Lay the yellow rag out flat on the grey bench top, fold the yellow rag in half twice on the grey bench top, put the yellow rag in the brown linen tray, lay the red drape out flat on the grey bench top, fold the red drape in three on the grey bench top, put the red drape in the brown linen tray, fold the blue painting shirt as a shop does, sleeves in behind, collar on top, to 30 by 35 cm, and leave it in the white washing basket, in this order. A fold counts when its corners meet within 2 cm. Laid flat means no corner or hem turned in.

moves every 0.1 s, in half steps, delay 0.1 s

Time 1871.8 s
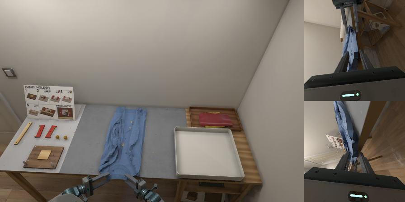C544 R460832401429527565497591459042e565806295 L430832403577527558498592460042e314804310

L503500494
hold
R501498499 L501500496499500501500
hold
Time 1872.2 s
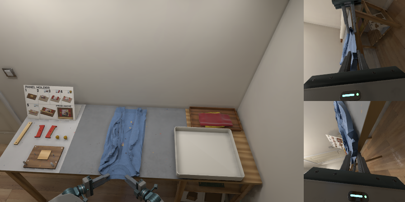C544 R460831400429527565498591460024e565806294 L431832403578527557498592460024e314805309

hold
hold
hold
R500502497500500500486 L497498494501500499486
R500506494 L494498492
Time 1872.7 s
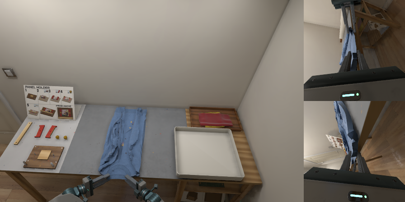C544 R460831400429527565498591460024e565806294 L431832402578528557497591459024e314805309

hold
R498504496
hold
hold
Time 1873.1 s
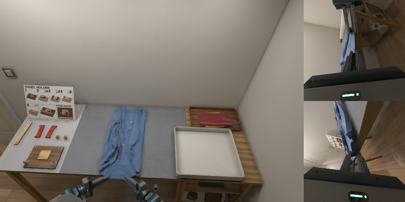C544 R460833400429527565498591459011e565806294 L430832402578527557498591460010e313805308

hold
hold
hold
R500498497500500500495 L500498497500500500495
R500498497500500500495 L500498497500500500495
